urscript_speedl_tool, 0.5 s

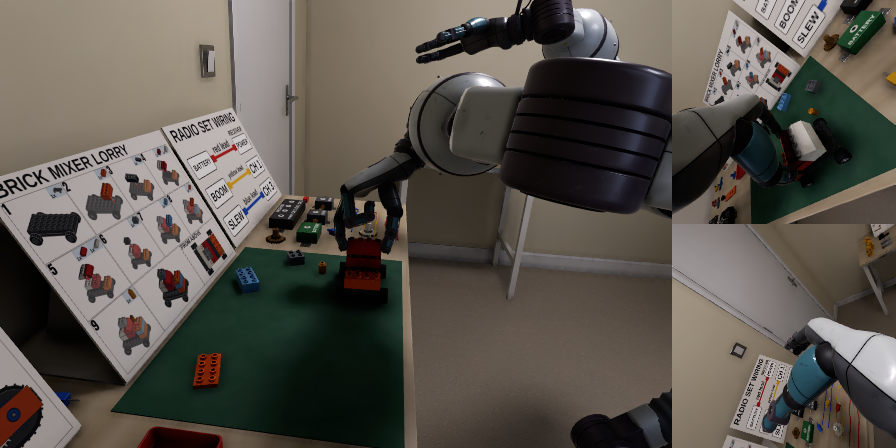R 224 -36 1108, -95 25 -17, -12 22 97, 119, tips 21 -14 152, 30 130 154, 6 130 155. L 66 317 751, -3 90 -43, 100 0 -8, 35, tips 21 -21 153, 22 -98 155, 9 -55 79. Base. Camera 414, 1 35 94, 100 -4 0

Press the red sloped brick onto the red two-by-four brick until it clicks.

speedl(in_tool([0.000, 0.000, 0.000, 0.00, 0.00, 0.00]), a=5) # right
rq_move(0) # right
set_thumb([0.000, 0.000, 0.000]) # right
set_index([0.000, 0.000, 0.000]) # right
set_middle([0.000, 0.000, 0.000]) # right
speedl(in_tool([0.005, 0.000, 0.006, 0.00, 0.00, 0.00]), a=5) # left
rq_move(211) # left
set_thumb([0.000, 0.000, 0.000]) # left
set_index([0.000, 0.000, 0.000]) # left
set_middle([0.000, 0.000, 0.000]) # left
set_base([0.000, 0.000, 0.000])
